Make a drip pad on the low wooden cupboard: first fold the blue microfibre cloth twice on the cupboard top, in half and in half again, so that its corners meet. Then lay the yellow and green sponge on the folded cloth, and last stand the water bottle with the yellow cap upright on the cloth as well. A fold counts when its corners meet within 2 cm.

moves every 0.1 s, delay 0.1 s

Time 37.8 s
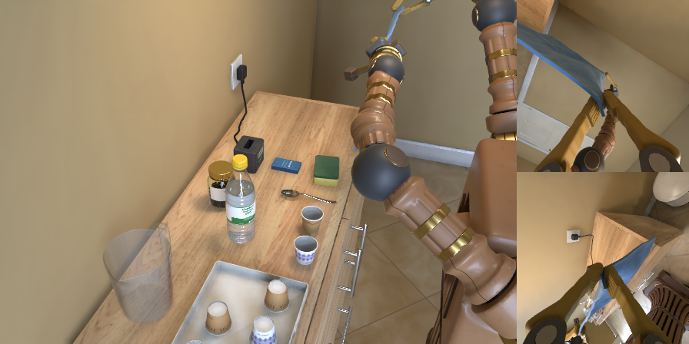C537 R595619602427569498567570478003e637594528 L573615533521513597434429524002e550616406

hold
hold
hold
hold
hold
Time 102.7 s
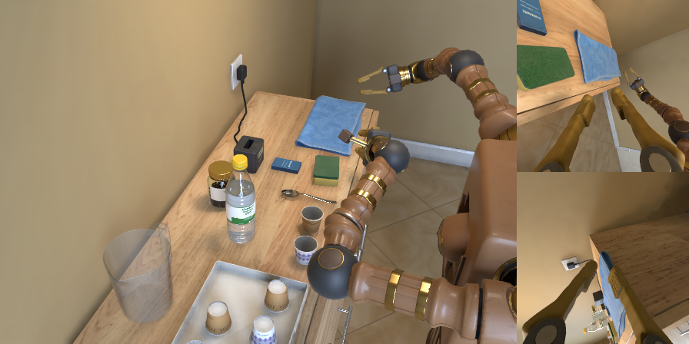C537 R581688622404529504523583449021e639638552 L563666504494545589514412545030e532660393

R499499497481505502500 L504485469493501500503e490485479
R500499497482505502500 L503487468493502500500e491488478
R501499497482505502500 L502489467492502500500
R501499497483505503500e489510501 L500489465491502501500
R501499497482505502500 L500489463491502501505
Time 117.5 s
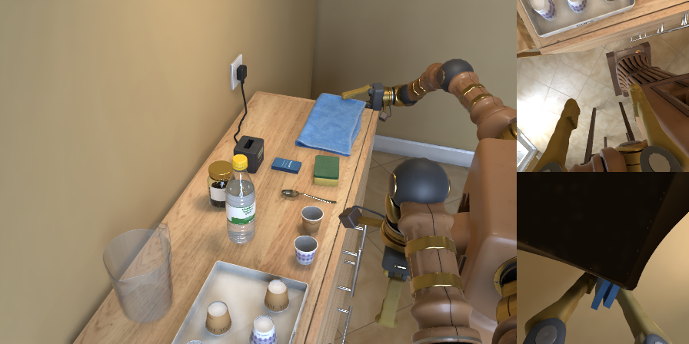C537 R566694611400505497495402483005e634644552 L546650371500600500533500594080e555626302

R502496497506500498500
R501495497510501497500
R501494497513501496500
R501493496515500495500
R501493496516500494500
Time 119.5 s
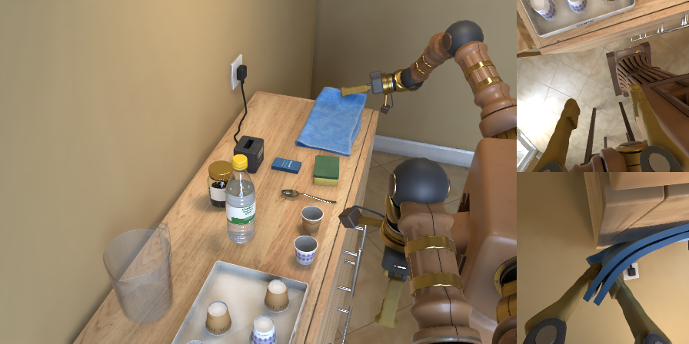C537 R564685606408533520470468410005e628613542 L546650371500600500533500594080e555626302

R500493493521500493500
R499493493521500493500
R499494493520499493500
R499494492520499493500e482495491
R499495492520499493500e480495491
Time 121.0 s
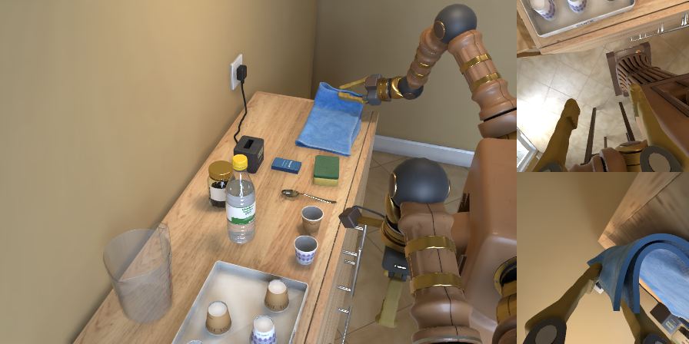C537 R560680594416531545479558421005e615600527 L546650371500600500533500594080e555626302

R496497483514497493500
R495497481514497493500
R494497479513497493500
R494498479512497493500e470503480
R495498479511498493500
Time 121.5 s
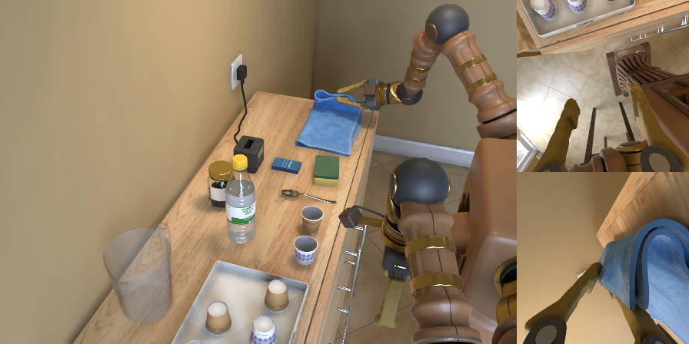C537 R558679587417531547488572432005e607597520 L546650371500600500533500594080e555626302

R496499481510498494500
R496500484507498495500
R497500488505498496500
R499499493503499498500
hold
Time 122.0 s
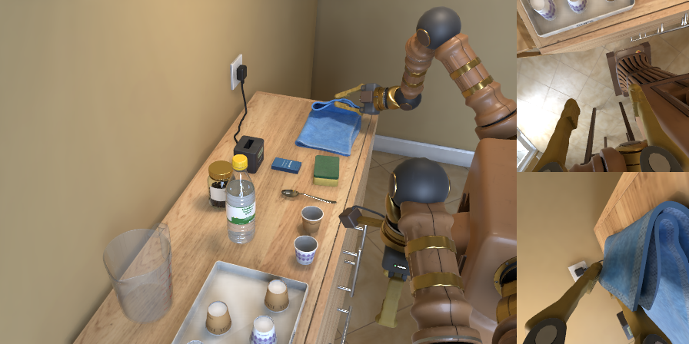C537 R556679581419532548495580440005e601597513 L546650371500600500533500594080e555626302

hold
hold
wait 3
R502499501
hold
hold
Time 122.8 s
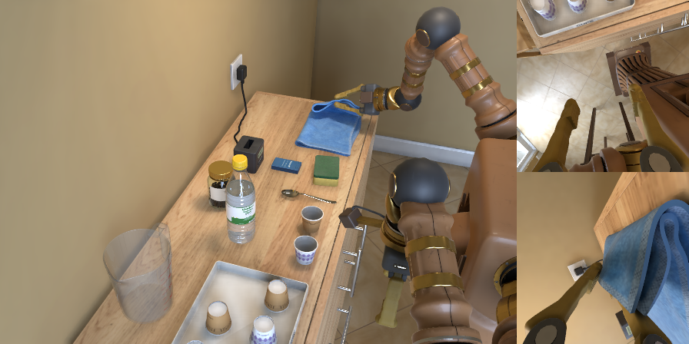C537 R556679580419532549495580440005e601597513 L546650371500600500533500594080e555626302

hold
hold
R500500496
R498500492500500499500
R497500488500499499500
R496500485499499499500
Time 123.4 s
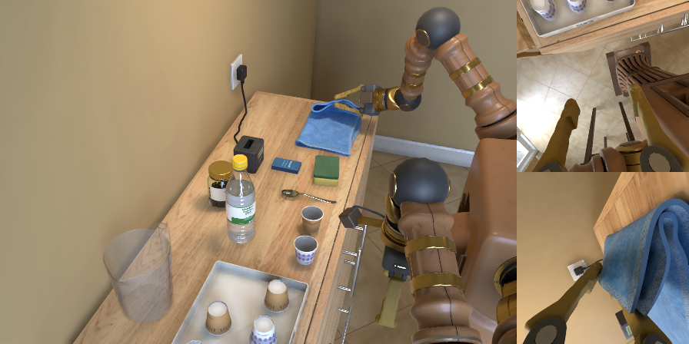C537 R555679579419532548496580440005e600596512 L546650371500600500533500594080e555626302

R496501483499499499500
R495501481499499498500
R494501479499498498500
R494501478498498499500
R494500478498498499500
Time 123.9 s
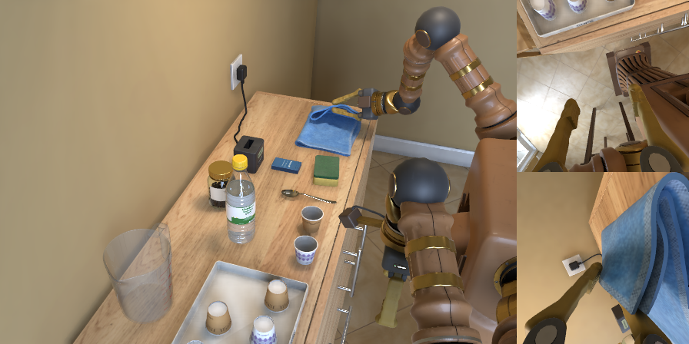C537 R552680571419535546499579439005e598594507 L546650371500600500533500594080e555626302

R495500478498499499500
R495500478498499499500
R495501479498499499500
R495502481498499499500
R496502481498499499500
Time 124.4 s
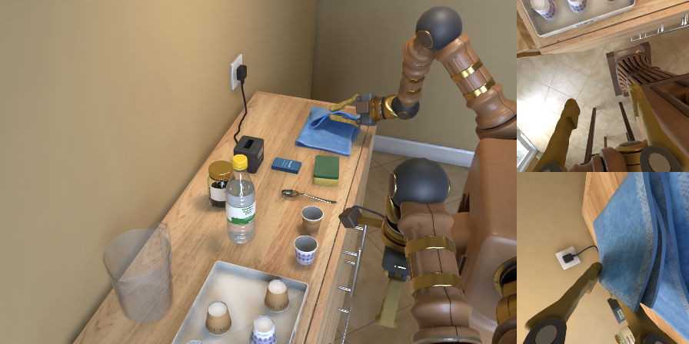C537 R549681561418538544501577436005e597593501 L546650371500600500533500594080e555626302

R496503481497499500500
R495504481497499500500
R495505481497499500500
R495505482497499500500
R495505482497499500500
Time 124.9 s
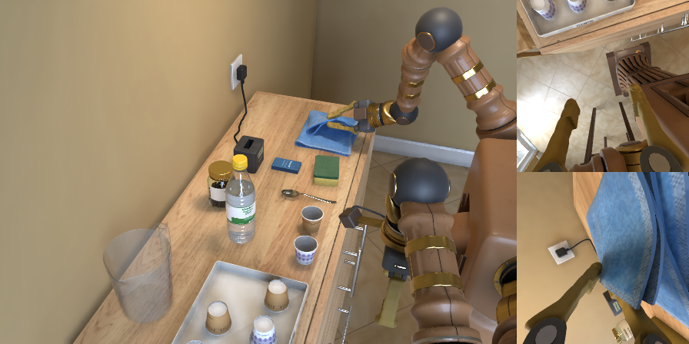C537 R547682554418539542502574433005e595592497 L546650371500600500533500594080e555626302

R496505483497499500500
R496505484497499500500
R497504486
R498503489498499500500
R499503492
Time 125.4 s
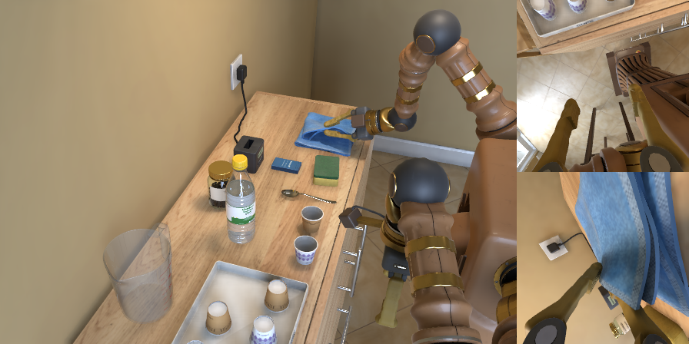C537 R544685547418541539502572430005e594592495 L546650371500600500533500594080e555626302

R500502495
hold
hold
R501499500
hold
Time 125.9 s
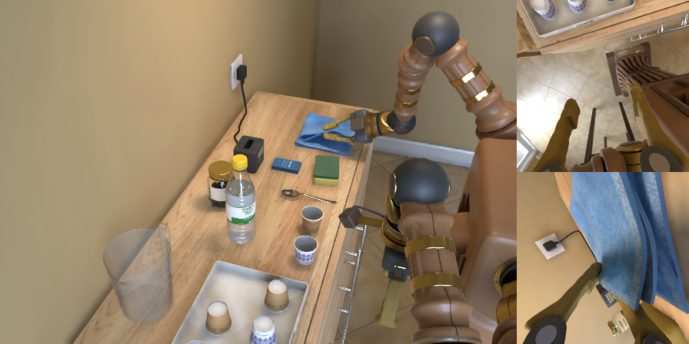C537 R544686546417541539503571430005e593593494 L546650371500600500533500594080e555626302

hold
R501500499500501501500
R501500498
R501501497501501501500
R500501497501501501500
R500502496501501501500
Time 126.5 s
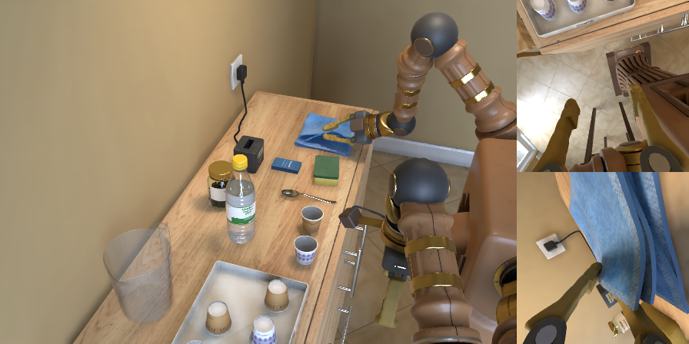C537 R544686545418540540501571430005e592593494 L546650371500600500533500594080e555626302

R500502496501501501500
R500503495502501501500
R500503496
R500502497501501501500
R501501498
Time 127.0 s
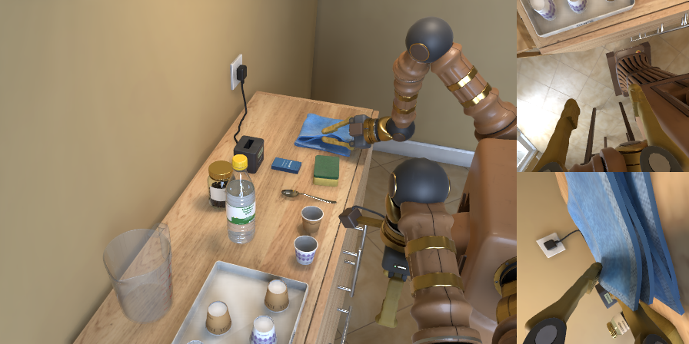C537 R543687544418538542499573431005e589595492 L546650371500600500533500594080e555626302

hold
R502500499500500501500
hold
hold
hold
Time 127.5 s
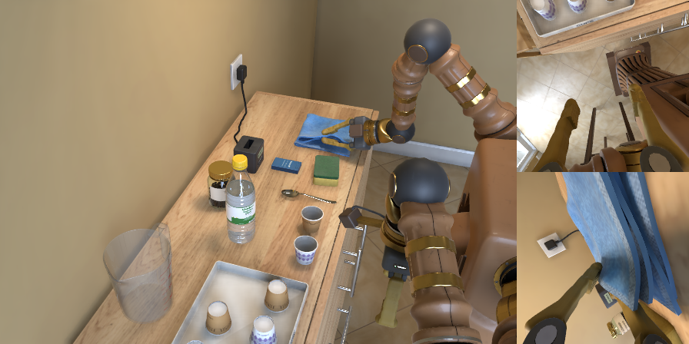C537 R543688543417537542498573431005e589596493 L546650371500600500533500594080e555626302

R501498500500500500506
R501496500500500500515
R501495499
R502496498500500500504
R502497498
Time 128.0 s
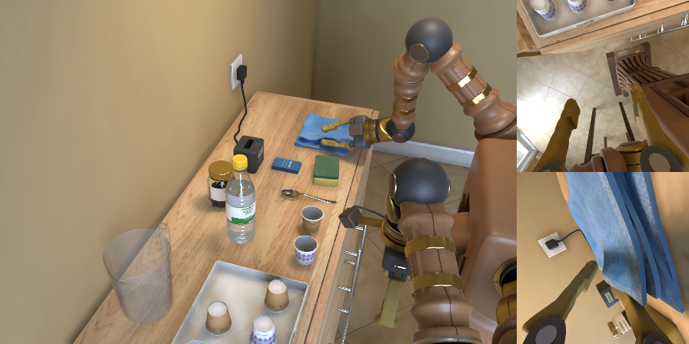C537 R543687543417537542498573431021e590595492 L546650371500600500533500594080e555626302

R501498498
R500498496
R499498494
R499499493499499499500
R499499493
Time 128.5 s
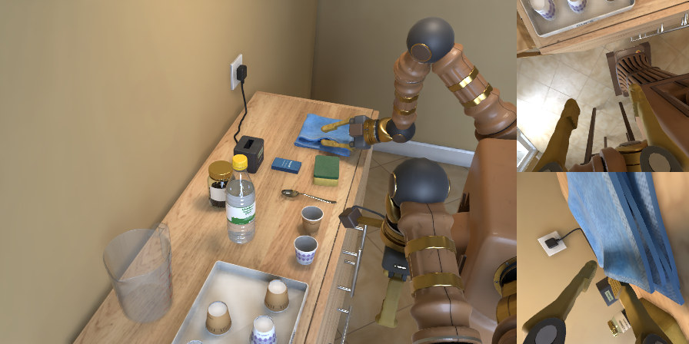C537 R542686541417538542499572431021e590594490 L546650371500600500533500594080e555626302

R499499493498499499500
R499499492498499500500
R499499492498499500500
R499500492498499499504
R499499492497499499500
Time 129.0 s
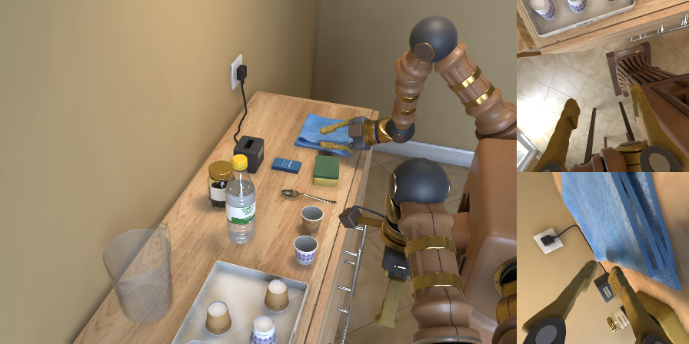C537 R541686538417540540500570429023e591593488 L546650371500600500533500594080e555626302

R499498492497498499500
R500497493496498499500
R500496494496498499500
R499493494494497499500
R499491493493497499500
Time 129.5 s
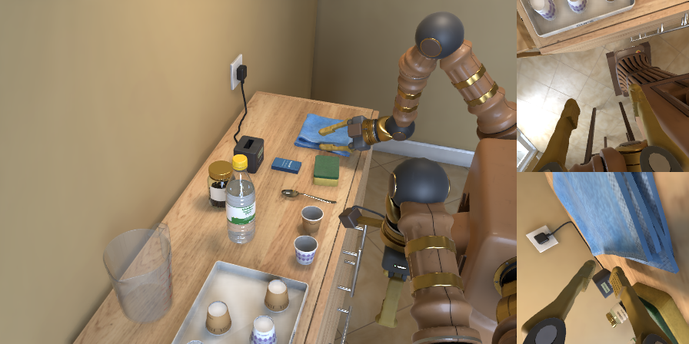C537 R540684535417544534504565424025e594590488 L546650371500600500533500594080e555626302

R499490493492496499503
R500490494492496499503
R500491495493497499496
R501492497495498500500
R501495497497498500500
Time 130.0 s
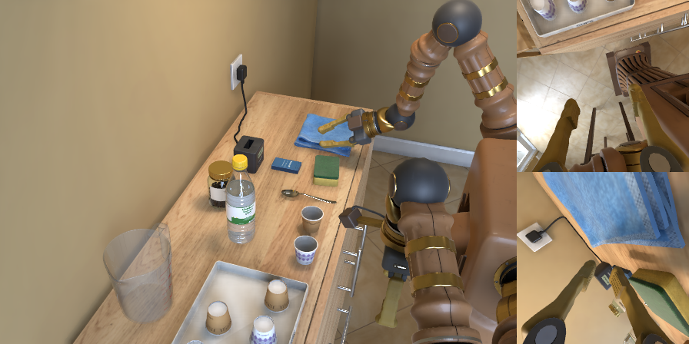C537 R540681533416548526507558419024e602585491 L546650371500600500533500594080e555626302

hold
hold
R501499500500500500500
hold
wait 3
R502498501500498498504
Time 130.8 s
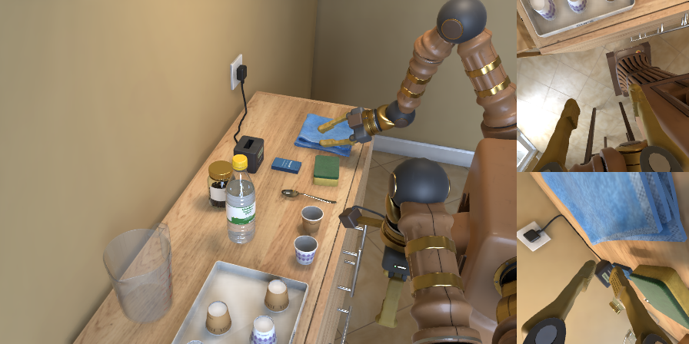C537 R539681532416548525508556418024e604584491 L546650371500600500533500594080e555626302

R502497503501496495503
R502495505501494492500
R502494507502493490500
R502494508502491488500
R502494509502490486504
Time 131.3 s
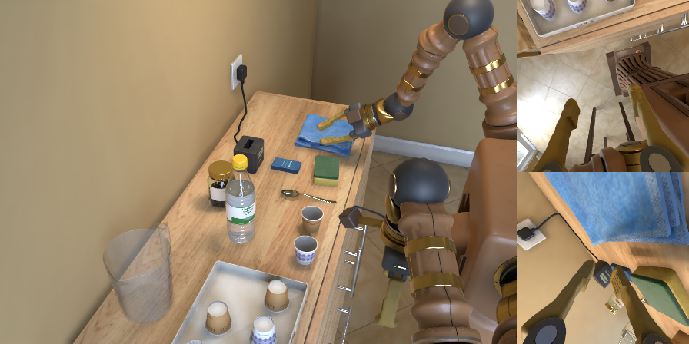C537 R540679534419556519519556420027e610581493 L546650371500600500533500594080e555626302

R503494510502489484500
R504494510502489484500e525503536
R504494512503490485500e515506529
R503494513504491486504e491507509
R503496513504491486500
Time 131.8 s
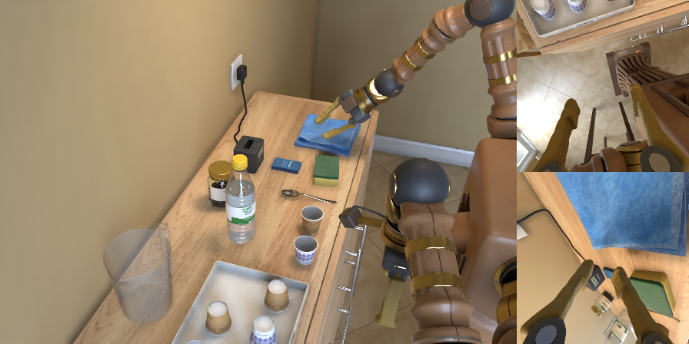C537 R540677539432573509546551427035e622580502 L546650371500600500533500594080e555626302

R504499511503491485500
R505501509502491484500
R506502510501491483504
R506503512501490483500
R506503513502489483500
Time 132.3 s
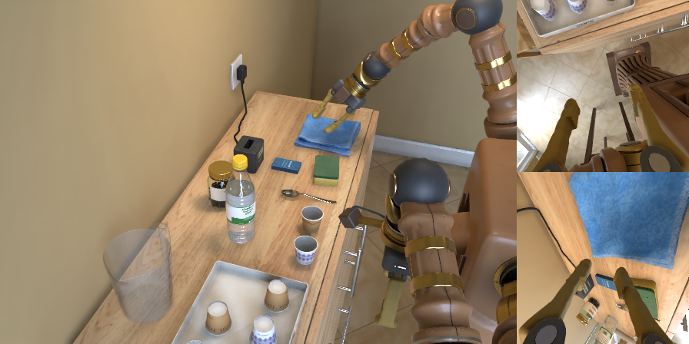C537 R541677544448585504564542435039e607582492 L546650371500600500533500594080e555626302

R507504514503488483500
R507504515503488483503
R508505515503488483500
R507506515502489483500
R507506513502489484500
